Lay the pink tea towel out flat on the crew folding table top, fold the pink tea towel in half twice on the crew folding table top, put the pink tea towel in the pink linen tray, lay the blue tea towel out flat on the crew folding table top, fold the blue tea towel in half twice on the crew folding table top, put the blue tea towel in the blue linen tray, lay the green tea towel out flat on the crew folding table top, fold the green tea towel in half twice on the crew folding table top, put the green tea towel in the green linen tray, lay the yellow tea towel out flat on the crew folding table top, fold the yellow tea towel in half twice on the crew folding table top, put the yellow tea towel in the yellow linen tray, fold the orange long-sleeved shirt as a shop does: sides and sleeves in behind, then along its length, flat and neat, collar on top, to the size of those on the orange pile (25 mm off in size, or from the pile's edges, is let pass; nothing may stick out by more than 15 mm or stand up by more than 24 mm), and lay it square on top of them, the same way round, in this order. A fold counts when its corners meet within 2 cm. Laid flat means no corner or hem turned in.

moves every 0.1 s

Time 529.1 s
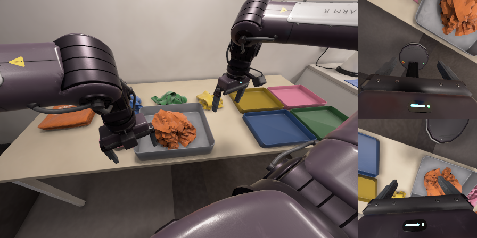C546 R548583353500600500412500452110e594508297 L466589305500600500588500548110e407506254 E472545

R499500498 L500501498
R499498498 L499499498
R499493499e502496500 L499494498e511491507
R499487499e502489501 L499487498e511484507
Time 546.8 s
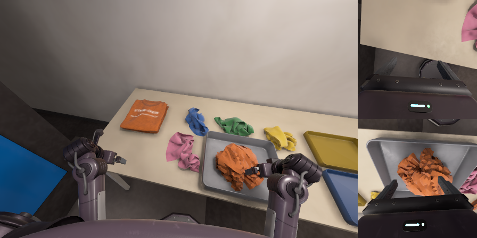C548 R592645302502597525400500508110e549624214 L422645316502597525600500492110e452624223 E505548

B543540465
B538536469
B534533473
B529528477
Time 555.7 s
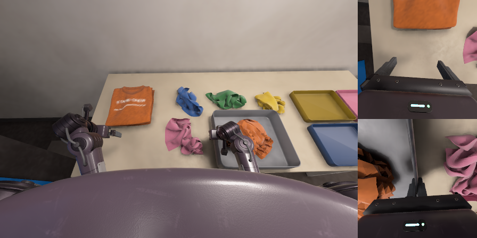C560 R555674324500597525400500499004e566620221 L415642313500597526600500500110e452621224 E500560

R527499499e483501498
R528499499e483502500
R527499499e483502503
R528499500501501499500e483503506
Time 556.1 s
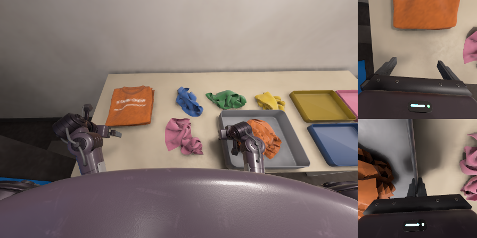C560 R565674323499597525400500499004e558620221 L415642313500597526600500500110e452620223 E500560

R528498500e484503508
R527498499e486502511
R527498499e490501512
R528497499e492501514
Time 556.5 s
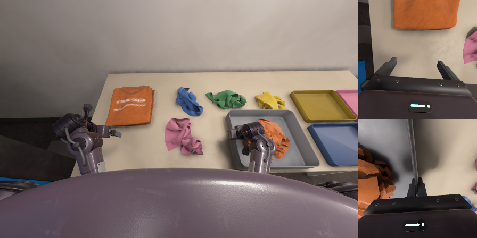C560 R578673323499597525400499499004e551621226 L415641313500597526600500500110e452621223 E500560

R528496499
R528498499
R528498499
R526498498501501498500
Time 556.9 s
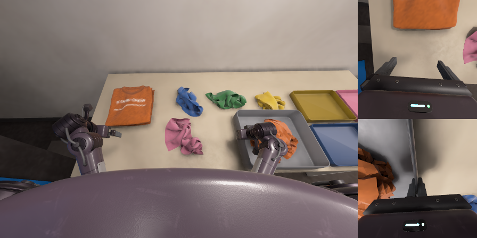C560 R590673323499597525400499499004e548622234 L415641313500597526600500500110e452620223 E500560

R522498498
R518499498
R512499498
R507499498
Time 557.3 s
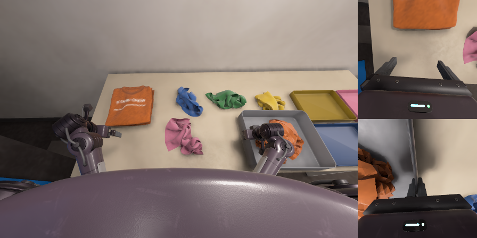C560 R596673323499597525400499500004e548622238 L415641313500597526600500500110e452620223 E500560

hold
R501498499501500497500
hold
hold
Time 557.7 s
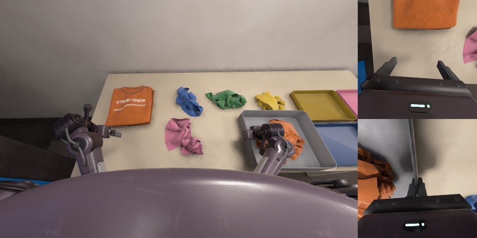C560 R597673323500597526400500500004e548622238 L415641313500597526600500500110e452620223 E500560

hold
hold
hold
R501499499500500499528
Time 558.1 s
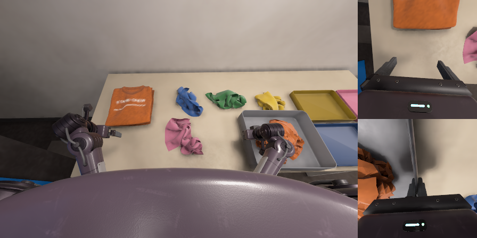C560 R597673323499597526400499500004e548622238 L415641313500597526600500500110e452620223 E500560

hold
hold
hold
hold
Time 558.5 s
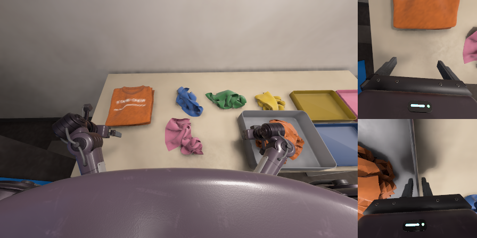C560 R597672323500597526400500500029e549622238 L415641313500597526600500500110e452620223 E500560

hold
hold
hold
hold
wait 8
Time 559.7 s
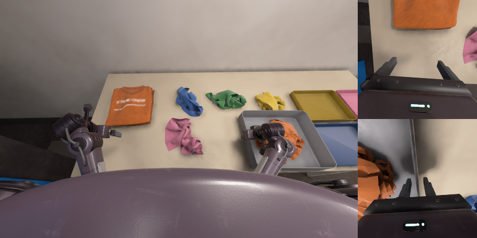C560 R597673323500597526400500500032e549622238 L415641313500597526600500500110e452620224 E500560

Re505501503
Re513501502
Re516501502
Re517501502
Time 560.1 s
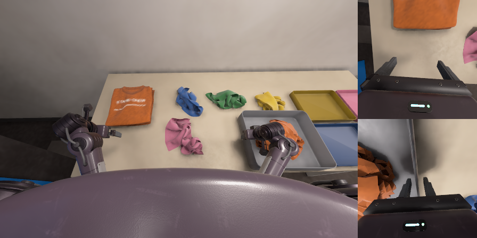C560 R597673323501597526400501500032e555623237 L415641313500597526600500500110e452620224 E500560

Re519500501
Re522499499
Re525498498
Re528497496
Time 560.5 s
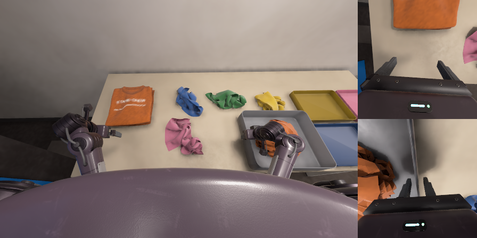C560 R597672323501597526400501500032e565622235 L415642313500597526600500500110e452620224 E500560

Re531495495
Re534492494
Re536489493
Re537486494
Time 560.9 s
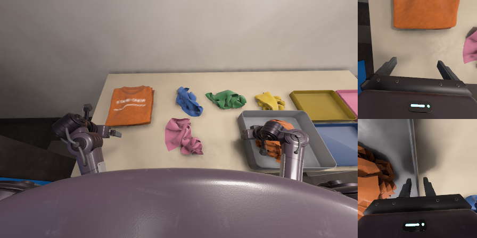C560 R597673323501597526400501500032e580618231 L415641313500597526600500500110e452620224 E500560

Re537484495
Re537482497
Re537479499
Re537476501
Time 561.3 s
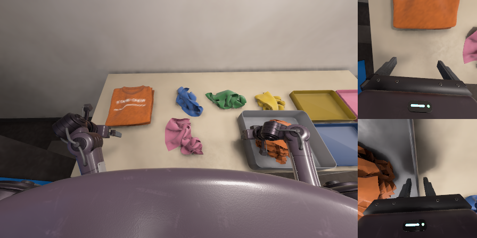C560 R597673323501597526400501500032e597610229 L415641313500597526600500500110e452620224 E500560

Re535474503
Re534473505
Re532471507
Re529470509
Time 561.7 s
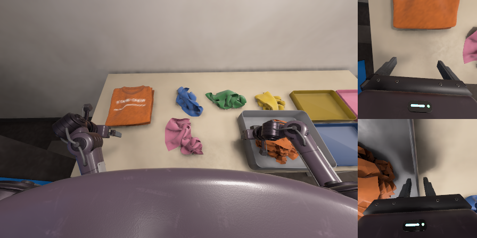C560 R597673323501597526400501500032e611598231 L415641313500597526600500500110e452620224 E500560

Re527469512
Re524469513
R499496500e516476510 L501503500
R499489500e509486505 L503505500
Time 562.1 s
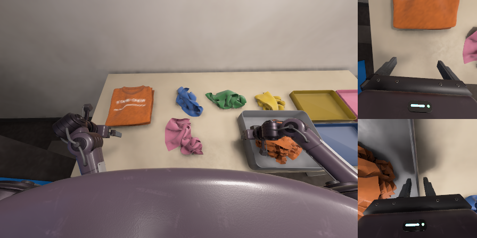C560 R597672323501597526400501500032e620587236 L415642313500597526600500500110e452620223 E500560

R499476499 L508508500
R498464499500499500500 L514511500500500500496
R492464502500496499500 L518513501500499500500
R485473505499492498504 L520513501500498499489
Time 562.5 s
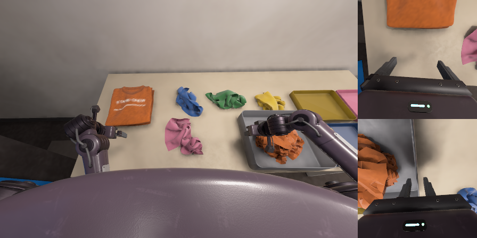C560 R595659324500597526400501498032e624581238 L421646314499597526600501501110e451619220 E500560

R477484509499488497500e500501524 L522513501500498499500
R471493512498485497500e497503531 L524513500500497499488
R467497513498484496500e494506534 L526512499501496499500
R465498513498483496500e490508536 L527512498501496498493
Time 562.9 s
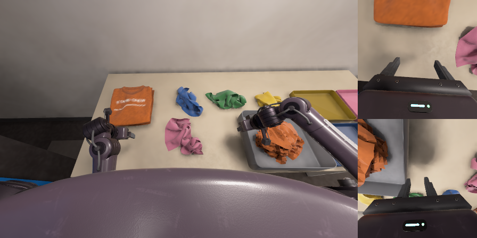C560 R584654328500597523403506477036e622583249 L432651314499597526600500506092e446618214 E500560

R464498513498483496500e488509537 L527512497500497498500
R465496514498483496500e486506538 L527512498500497499493
R465497514498482496500e485503539 L527512499500496499500
R465497514498483496500e486496540 L527512500500496498493
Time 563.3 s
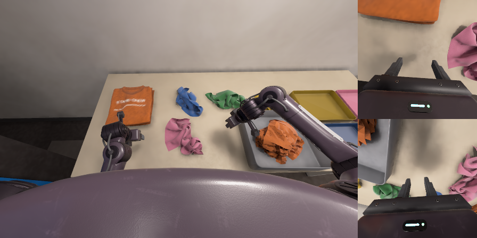C560 R569653335500598520413510452036e616586265 L444656314499597526599498512078e436617212 E500560

R465497513498483496500e486489541 L526511500500497498500
R466497513498483497500e485486540 L526511499500497498495
R467500512498483497500e482489537 L525511498499496499500
R468503511498483497500e479492533 L524510498498496499496
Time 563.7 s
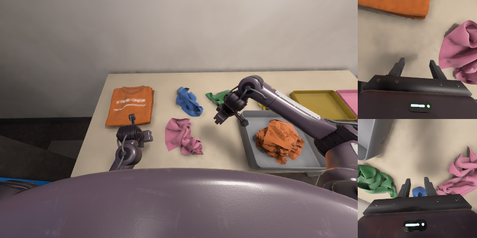C560 R556652340500598518427512433036e610581282 L455660313500597525599496516066e427617217 E500560

R468505510497483498500e477492531 L521510498496496499500
R469507510496483499500e477489530 L521510497494495499495
R470508510496483499500e476487529 L521509496494495499500
R470508509497483498500e474485528 L521509495495496499496
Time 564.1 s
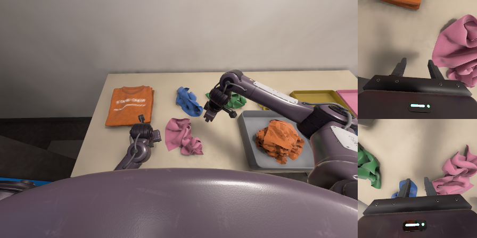C560 R542654345500599512447510416036e600577295 L465664313498598518597497524057e424619226 E500560

R469507508497483498500e471484527 L521509494495496499500
R470507508496482499500e469483526 L521509494494496499495
R470507509496482499500e467482524 L521509495494496499500
R470507510497483499500e463483522 L522509495494495499496
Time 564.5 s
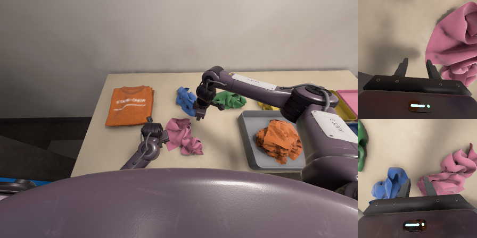C560 R529658349499600506472506404036e586570306 L474668311498600510595499530048e427620233 E500560

R471507509497484498500e462487518 L522509496495495499500
R473506507497485498500 L520509496495496499500
R479504505498488499500 L515506496496497499500
R486503504499493500500 L510503497498498499500
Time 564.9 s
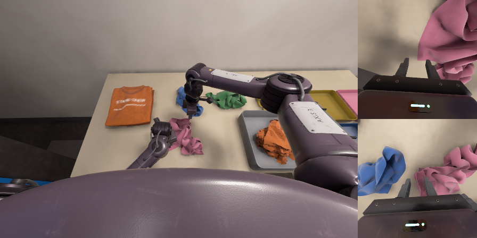C560 R517660353501600501495501400036e571567311 L483671309499600502593500537044e433622237 E500560

R494503501499497500500 L505502498
hold
hold
hold
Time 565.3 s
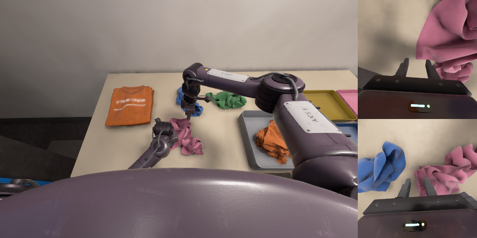C560 R515661354501600500500500400036e568567312 L485671309500600501593500538044e433622237 E500560

L500501499499500500500
hold
R500502499 L500502500
R501505499 L500504500
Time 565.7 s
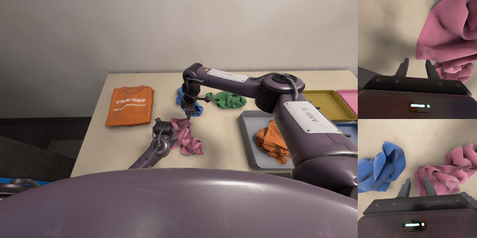C560 R515661354501600500500500400036e569567312 L485672309500600500593500538044e434622238 E500560

R501511499501500500495 L501508499500499500503
R500520499 L501516499500498500500
R501526499500500500492 L502521499500498500497
R501528499 L502522500500498500500
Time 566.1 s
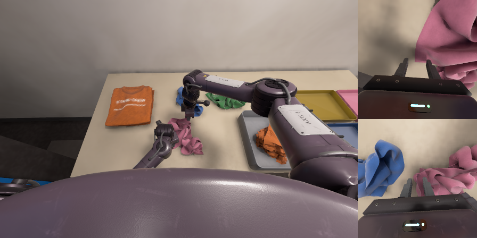C560 R515668354501600500500500400028e567571311 L486677309500600499592501540048e437622236 E500560

R501525499 L500519501
R500518499 L500515499
R500510499 L499510498
R500505499 L499506499
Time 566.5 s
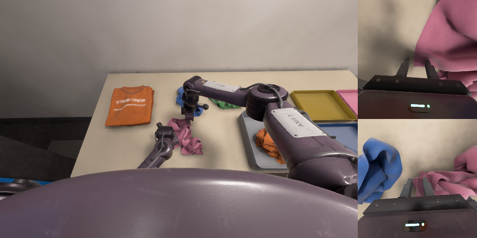C560 R515677354501600500500500400028e564575310 L486683309500600499591500541042e441623234 E500560

R500503499
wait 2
R500501500
hold
R500501499500500500495 L499505499500500501494
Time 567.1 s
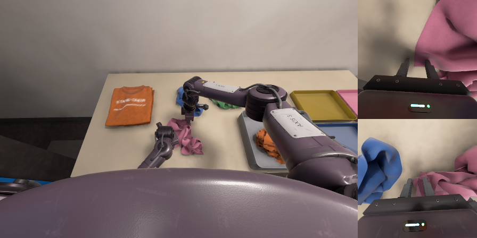C560 R515677354501600501500501400028e563575310 L486683310501600500591500541041e441623234 E500560

L498504499
R500500500500500500491 L498503499499500501487
R500500500
hold
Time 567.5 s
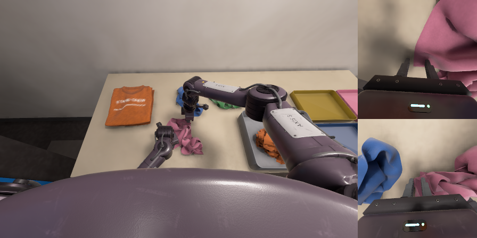C560 R515677354501600500500500400019e563575310 L486683310500600499591500541033e441623234 E500560

hold
R500500499500500500495 L498503498500500501491
L498503498500500501490
R500501499
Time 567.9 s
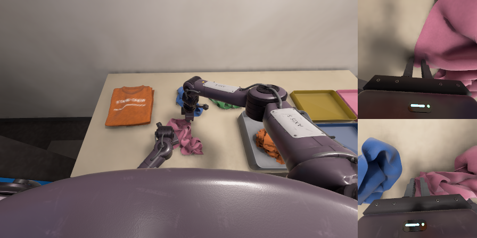C560 R515677354501600500500500400014e563575310 L486683309500600500591500541019e441623234 E500560

hold
R500501499500500500496 L499503499500500500494
hold
hold
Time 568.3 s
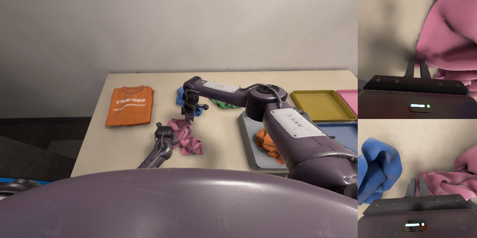C560 R515677354501600500500500400010e564575310 L486683310501600500591500541014e441623234 E500560

hold
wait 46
R500500499500500500497 L499503498500500501494
hold
hold
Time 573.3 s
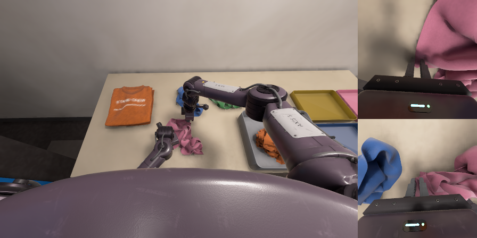C560 R515677354501600500500500400004e564575310 L486683309500600500591500541014e441623234 E500560

L499503499499500500500
hold
hold
R500501500500500500495 L499503499500500500495
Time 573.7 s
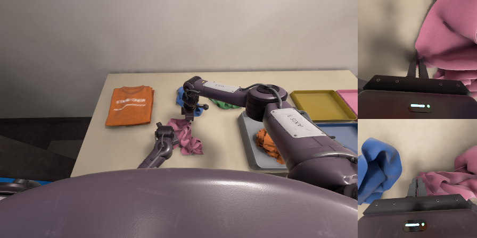C560 R515677354501600500500500400002e564575310 L486683310500600499591500541002e441623234 E500560

hold
hold
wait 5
R500499499501500500500 L498501499500502501500
R501496498 L498498499501505501500
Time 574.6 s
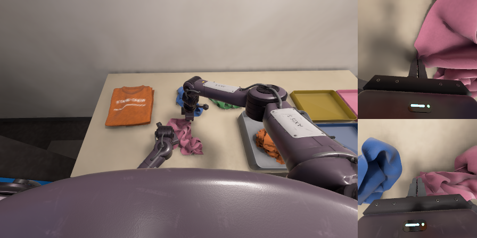C560 R515677354501600501500501400002e564575310 L485683309500600499592500540002e441623234 E500560

R502491497502500500500 L498492500502509500500
R504486497503500500500 L498486501503513500500
R504484497504500500500 L498484503503516501500
R504484497504500500500 L498483504504517501500
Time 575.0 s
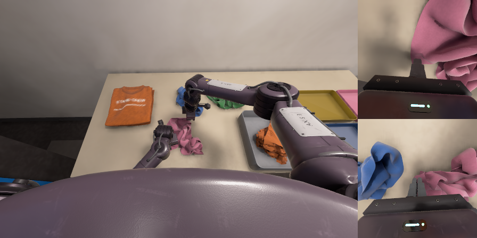C560 R516671353501600505500505400002e570573310 L485678310499600503597500522000e436622234 E500560

R504485496503500501500 L498483504504517501500
R505485496503500501500 L498485503503517501500
R505487497503499500500 L497487505503517502500
R504489498504500500500e509490500 L496488506503516503500
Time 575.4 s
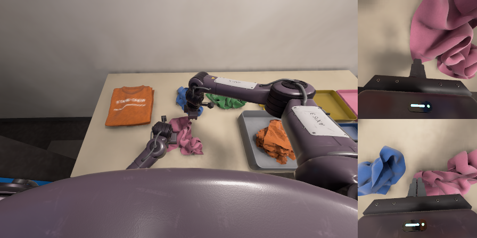C560 R518665352500600510501510400002e577570309 L484671312499600509600501496000e431622236 E500560

R504490498504500500500 L495489507503516503500
R504490498504500500500 L494490507503517503500
R505491497504500500500 L494490508503517504500
R506490497504500500500 L494489508504517504500
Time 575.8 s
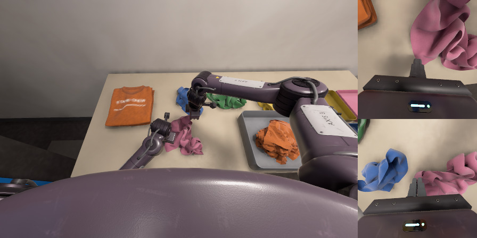C560 R520660351500599516500516401002e582567308 L481666316496599514595507471000e428621238 E500560

R506490498503500500500 L495490508504517503500
R505490498503500500500 L495490507503516503500
R504490498504500500500 L495490507503516504500
R504491498504500500500 L495490508504517504500
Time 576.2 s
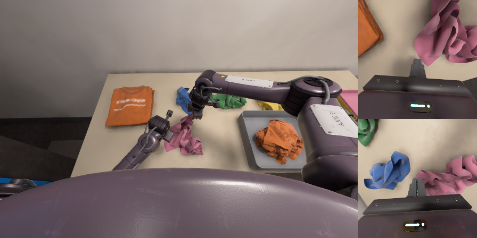C560 R523656351500598521500521402002e586565307 L479661320495598520585514449000e425620239 E500560

R504491498504500500500 L495490509503517503500
R504490498504500500500 L495489508503516503500
R504490498504500500500 L496489508503516504500
R505491497504500500500 L495490508503517504500
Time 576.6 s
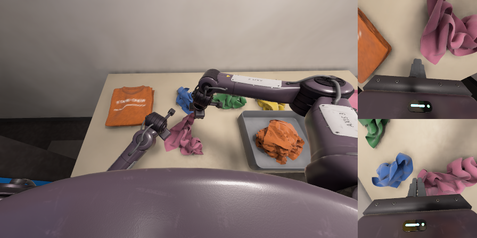C560 R524651350500596526500526404002e590564305 L477656324496597526568521430000e425620239 E500560

R505491498504500500500 L495490508504517504500
R505490498504500500500 L496490507504516503500
R504490498504500499500 L495489507503516503500
R505488498504500499500 L495487508504516504500
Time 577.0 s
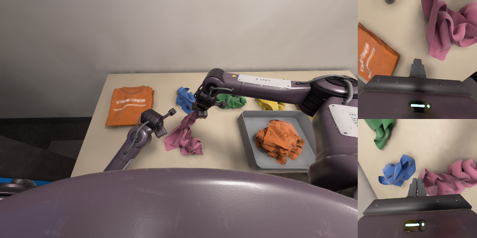C560 R526647350500595531500531405002e594562304 L475652327498595531550528418000e426621237 E500560

R506482499505500500500 L494481510506513504500
R506475500507500500500 L493474512507510504500
R506469501509500500500e511483496 L492467514508508504500
R507465502510500500500 L491463516509507504500e497500515
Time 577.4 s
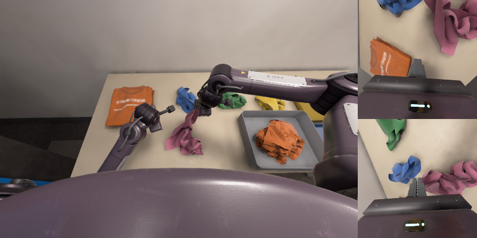C560 R529636350500591542500542409002e599557302 L472640333499591541530539413000e425620239 E500560

R508463502510500500500 L490461517510506504500e497498516
R508462502510500500500e511473494 L491460517510505504500
R508463502510500500500e508465495 L491460516510505504500
R507463502510500500500e506467494 L491460515510505504500
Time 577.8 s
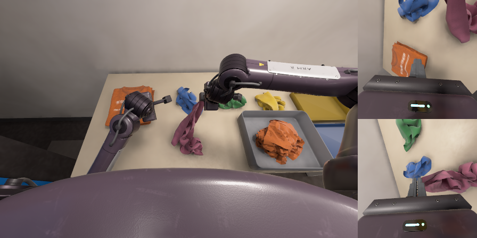C560 R533619352500583555500555417002e604545299 L468622341497584554519553418000e424620246 E500560

R507463502510500500500e506470492 L490459515510505503500
R506462502510500500500e505472491 L490458516511506503500
R506462501510500500500e504470490 L491458515511506504500
R506463500510500499500e503468488 L492459515510505504500
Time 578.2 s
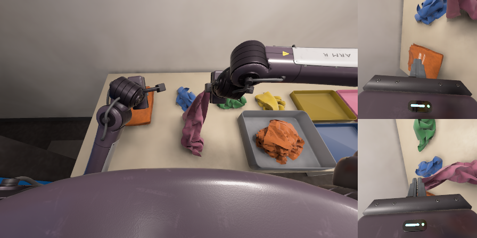C560 R535604353500576565500565424002e607533294 L464606347498576565511565425000e427620251 E500560

R505464502510500500500e503471487 L493461515509505504500
R506468502509500500500e505481487 L493466514509504504500
R505476501507500500500 L495475509507503502500
R503487500504500500500 L496486504504502501500
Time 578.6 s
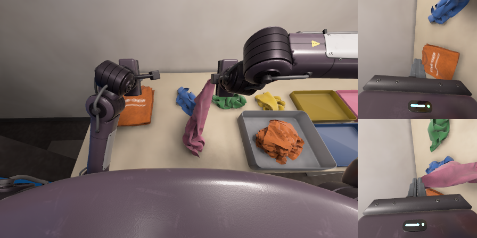C560 R538589354500565576500576435002e609525289 L461589354499566575501575434000e432620258 E500560

R501494500 L498494501
hold
hold
hold
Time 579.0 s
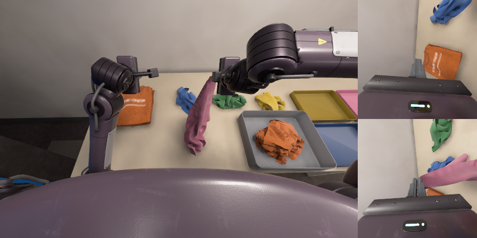C560 R539587354500564577500577436002e609524288 L461587355500565576501576435000e432620259 E500560

hold
hold
R499501498 L501501498
hold
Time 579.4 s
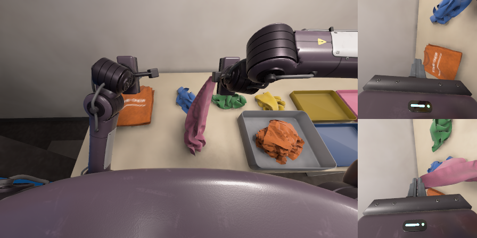C560 R538587354500564577500577436002e609524289 L461587354500565576501576435000e432619259 E500560

L501500499
L500500499
hold
hold
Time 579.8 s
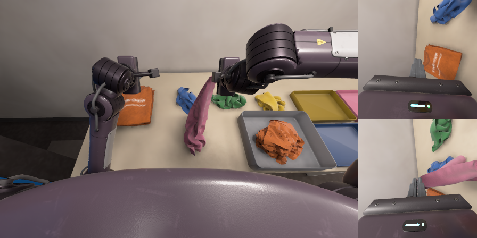C560 R538587354500564577500577436002e609524289 L461587354500565576501576435000e432619259 E500560

hold
hold
hold
hold
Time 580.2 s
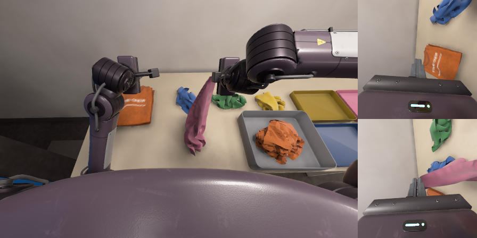C560 R538587354500564577500577436002e609524289 L461587354500565576501576435000e432619259 E500560

hold
hold
hold
hold
